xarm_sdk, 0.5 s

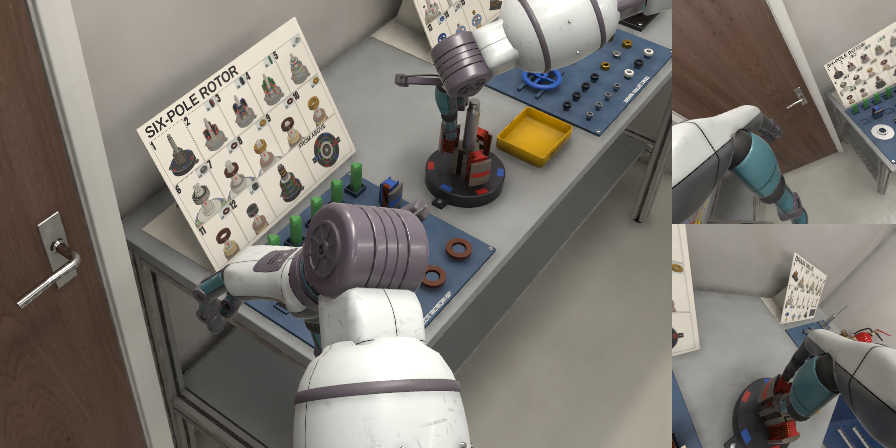R 719 -419 132, -7 -5 -100, 36 -93 2, 10, tips 22 37 153, 23 78 155, 9 56 79. L 586 357 437, 0 0 -100, -100 0 0, 119, tips 21 14 152, 30 -130 154, 6 -130 154. Camera 219 851 1242, 36 -60 -72, -86 -51 0
right.set_servo_cartesian([719.2, -418.7, 132.3, 178.9, 4.6, 21.2])
right.set_gripper_position(69)
right.move_thumb(21.7, 36.5, 153.0)
right.move_index(23.4, 77.6, 155.0)
right.move_middle(8.9, 55.6, 78.7)
left.set_servo_cartesian([585.7, 356.6, 436.7, 180.0, 0.0, -90.0])
left.set_gripper_position(850)
left.move_thumb(21.4, 13.5, 151.9)
left.move_index(29.9, -129.6, 153.6)
left.move_middle(5.8, -130.1, 154.5)

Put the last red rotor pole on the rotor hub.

right.set_servo_cartesian([719.0, -418.8, 105.8, 178.9, 4.5, 21.2])
right.set_gripper_position(0)
right.move_thumb(24.3, 56.5, 146.9)
right.move_index(26.6, 58.0, 148.3)
right.move_middle(8.8, 54.9, 79.3)
left.set_servo_cartesian([585.4, 356.5, 436.9, 180.0, 0.0, -90.0])
